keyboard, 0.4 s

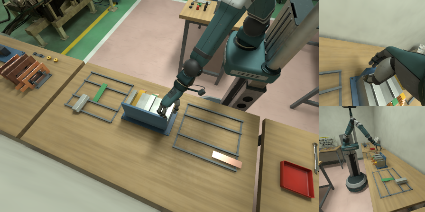R 45 650 333, 4 97 -22, -90 -7 -44, 38, tips 15 21 124, 21 73 126, 4 74 125. Base. Camera 842, -1 87 50, 100 1 0

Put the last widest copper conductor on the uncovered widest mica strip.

> d1 s2 B -37 -3 10.9
